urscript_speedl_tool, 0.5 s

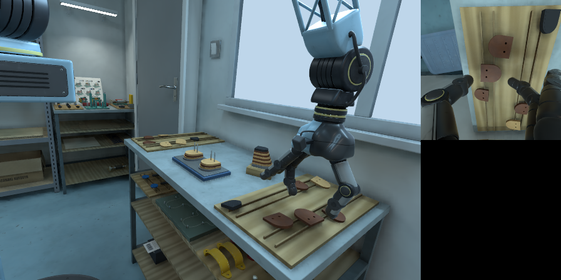R 247 236 453, -1 100 1, -53 -1 85, 75, tips 0 -50 175, 30 119 162, 0 48 178, -30 124 157. Base. Camera 307, 2 25 97, 100 -7 0

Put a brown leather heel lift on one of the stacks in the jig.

speedl(in_tool([-0.002, -0.001, 0.025, 0.00, 0.00, 0.00]), a=5)
rq_move(129)
set_thumb([0.000, 0.000, 0.000])
set_index([0.000, 0.000, 0.000])
set_middle([0.000, 0.000, 0.000])
set_ring([0.000, 0.000, 0.000])
set_base([0.000, 0.000, 0.000])
